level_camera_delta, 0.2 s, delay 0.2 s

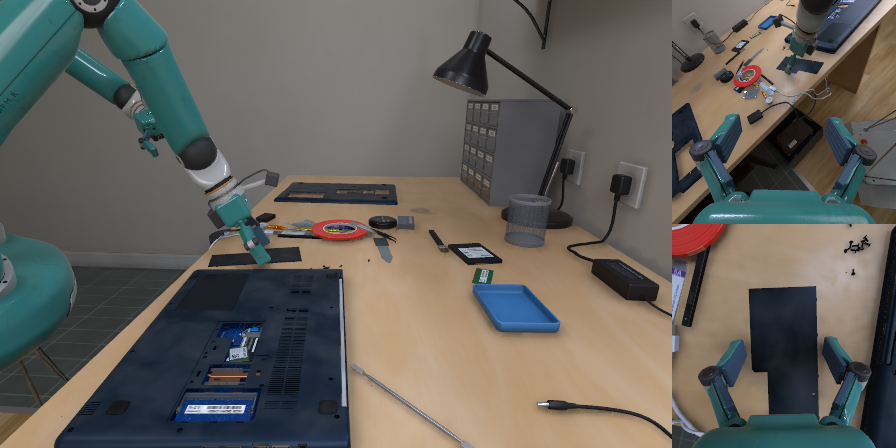R -143 292 760, 48 87 8, 16 0 -99, 89. L -388 104 1004, 70 46 -55, -71 32 -63, 96. Camera 300, 0 29 96, 100 0 0

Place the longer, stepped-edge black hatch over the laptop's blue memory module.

R500500500500500500487 L500500500
